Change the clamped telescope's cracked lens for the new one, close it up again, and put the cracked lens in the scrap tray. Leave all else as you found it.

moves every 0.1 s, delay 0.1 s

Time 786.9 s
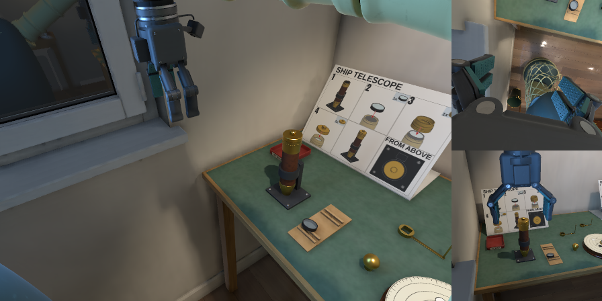C536 R471556366501600500546500411112e549508274

hold
R500500499
B501500502
R499500498 B503500505
R499500497500501500500 B505500507
R500500496 B506500509
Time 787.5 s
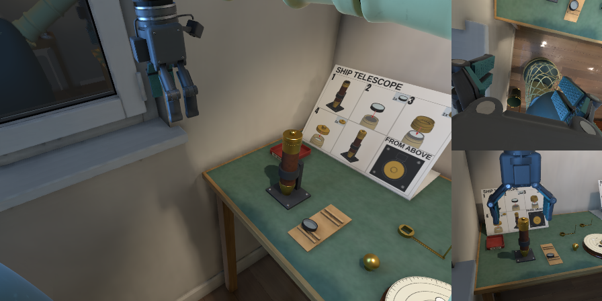C536 R470556366501600500546500411112e550508275

R500500494500502500500 B506500511
R500500493 B508500513
R501500492500502500500 B509500515
R503500492500503500500 B510500517
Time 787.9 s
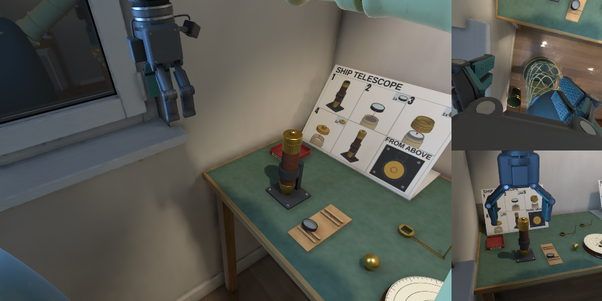C536 R469556366501600500547500412112e553507280

R503500490500503500500 B511500519
R503500489500503500500 B512500520
R505500489499503500500 B513500521
R506500488499504500500 B514500522
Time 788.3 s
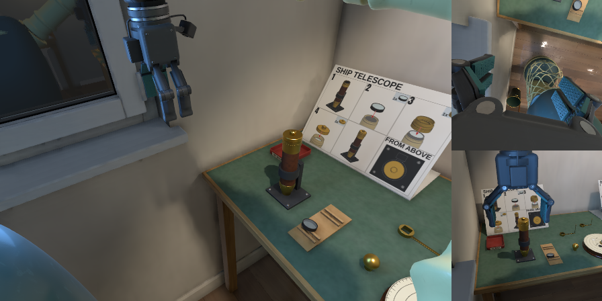C536 R467557367501600501548500412112e558506286

R506500487500504500500 B514500523
R506500486500504500500 B515500524
R507499486500505500500 B515500525
R508500486499505500500 B515500525
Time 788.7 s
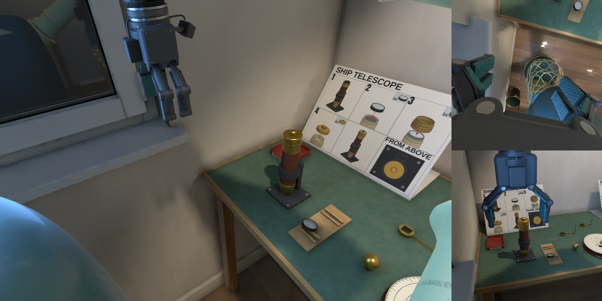C536 R467557367501600501549500413112e563505293

R508500485499504500500 B515500524
R509499486500505500500 B514500524
R509499486500505500500 B514500524
R508500486500505500500 B514500523
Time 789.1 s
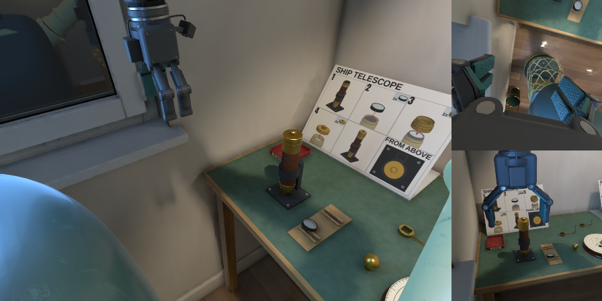C536 R467556367501600500549500413112e568504299

R508500488499504500500 B514500521
R509500488499504500500 B513500520
R509500488500504500500 B512500520
R508500488500504500500 B511500518
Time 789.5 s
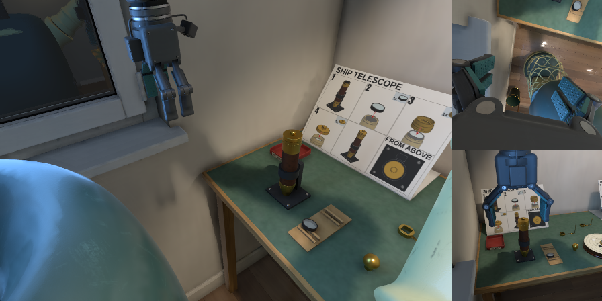C536 R469556367501600500548500412112e574502308

R507499490500504500500 B510500516
R507500492500504500500 B508500514
R507500492499503500500 B507500512
R506499493499503500500 B506500510
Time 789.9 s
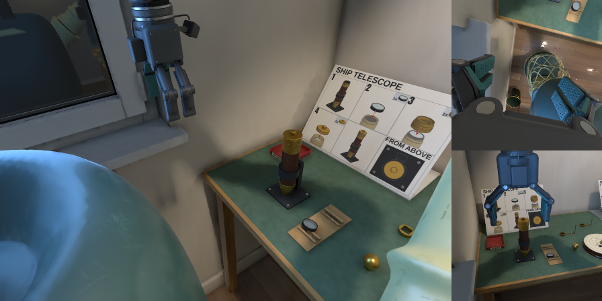C536 R469557366501600501547500412112e578501312

R506500495500503500500 B505500508
R505500496 B504500506
R505500497500501500500
R504499498
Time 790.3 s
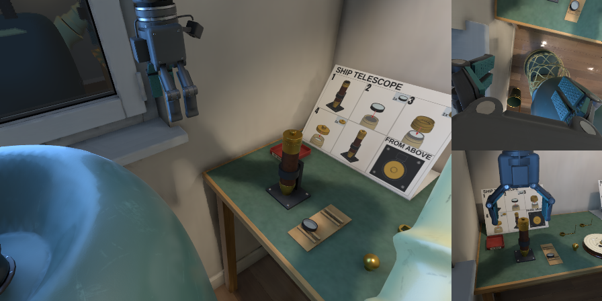C536 R471556366501600500546500411112e580501313

R503499498500501500500
R503500499
R502500500500501500500
hold
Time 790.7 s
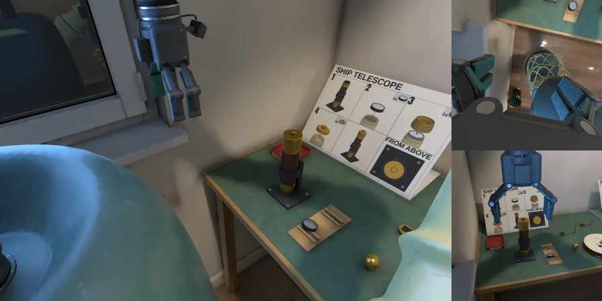C536 R472556366501600500545500411112e581501312

R499500500
hold
hold
hold
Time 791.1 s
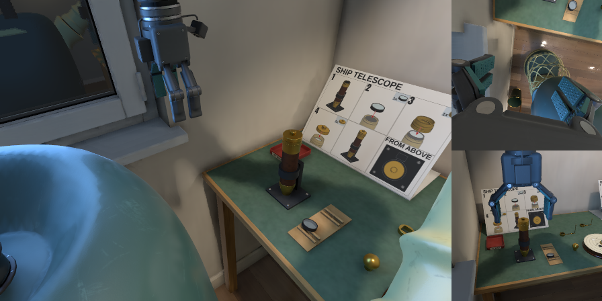C536 R472556366501600500545500411112e581501312

R509503504500503500460
R519507509500506500460
R532512514500509500460
R540515518500511500475
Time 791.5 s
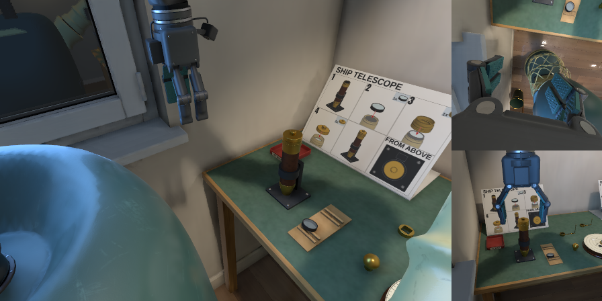C536 R480559369501600500537500407070e586503309

R543516520500512500500
R544516520500512500500
R544516520500512500500
R543517519500513500500
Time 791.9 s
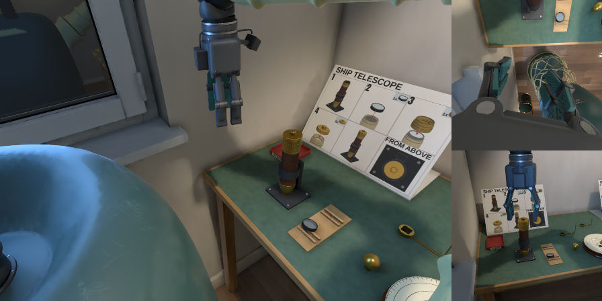C536 R499566377500600500520500402067e595509303

R544517520500513499500
R544516521500512499500
R543516520501512499500
R543516520501513500500
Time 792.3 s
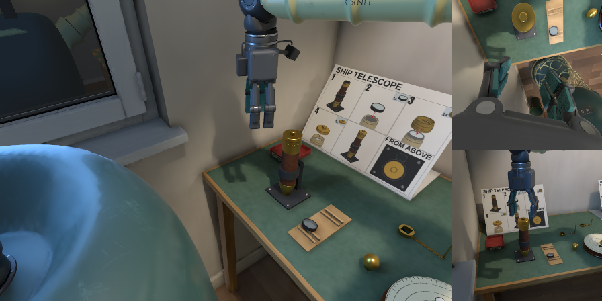C536 R519573385500600500501500400067e602515297

R543516520500513500500e514515492
R542516519500512499500e512515494
R530517514500508499500e508512497
R517516508501504499500
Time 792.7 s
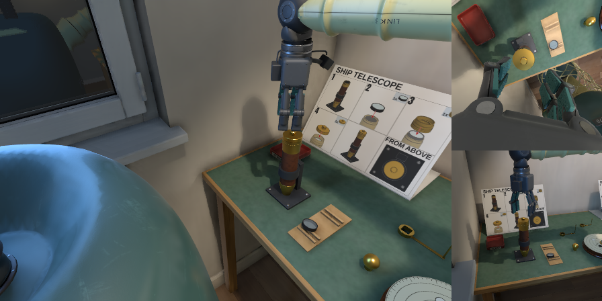C536 R535580392500600499485499401067e606520295

R506510503501502499500
R501504501
hold
hold
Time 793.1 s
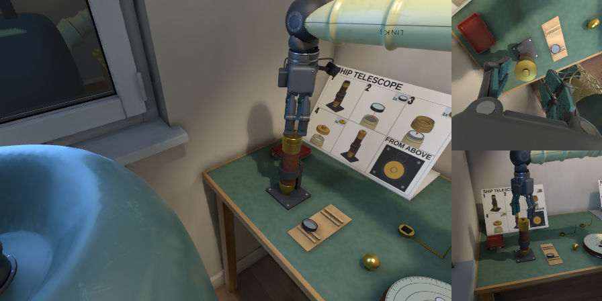C536 R538583393500600500483500401067e608522295

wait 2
R499505500
R499511500
R499514500
R499513500
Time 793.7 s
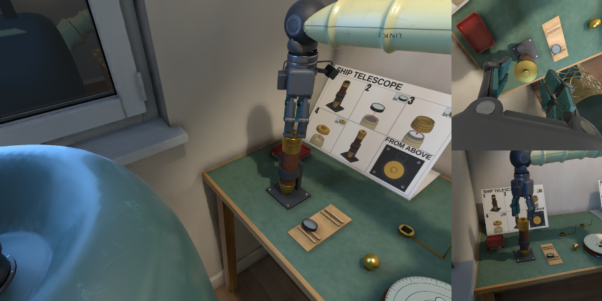C536 R538586394500600500483500401067e608524295

R499509500
R499504500
R500501500
R500500500500500500460
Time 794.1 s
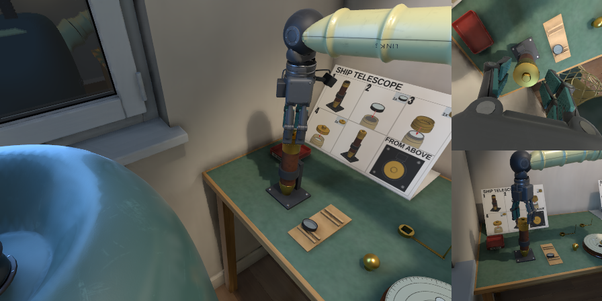C536 R537590394500600500483500401067e608525296

R500500500500500500460
R500500500500500500460
R499500499500500500460
R499500499500500500490
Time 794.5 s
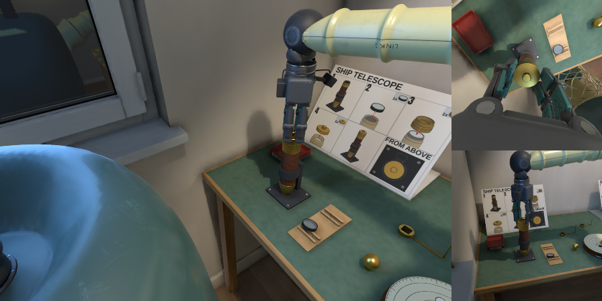C536 R538590394500600500483500401048e608525296

R499496499500500500490
R499491499500500500490
R500485500
R500485500
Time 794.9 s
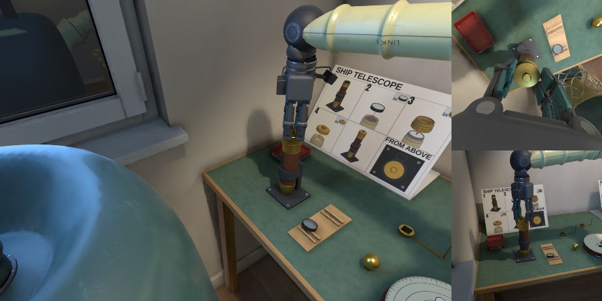C536 R537586394500600500483500401048e608523295

R500490500
hold
hold
hold
R510499498
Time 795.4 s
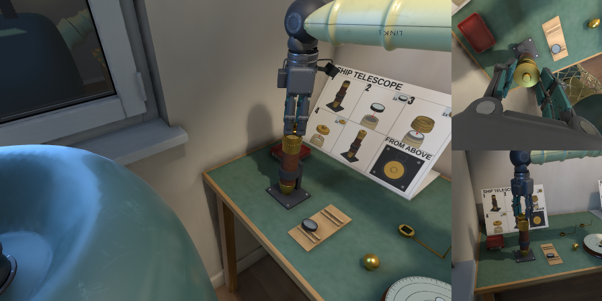C536 R538584394500600500483500401047e607522295

R522498496
R536498493
R545500491
R547507490
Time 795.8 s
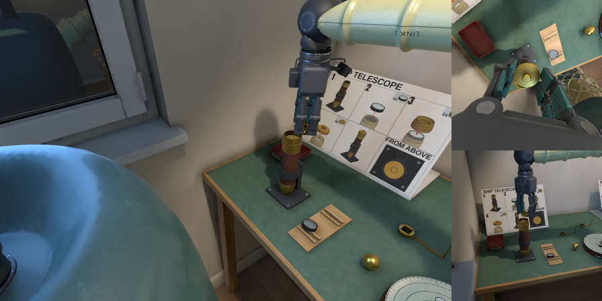C536 R549583391500600500483500401047e613524286

R545516490
R540528492
R534536493e515524485
R530541494
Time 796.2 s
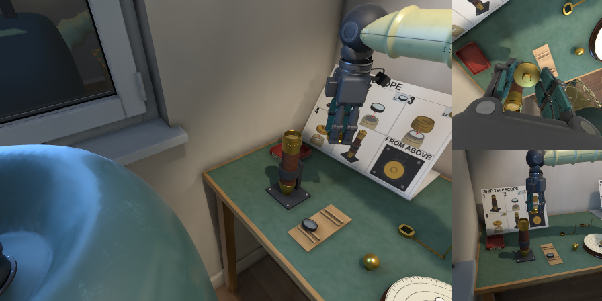C536 R568592387500600500483500401047e620532276

R527542494
R526543494
R526543494
R526544495
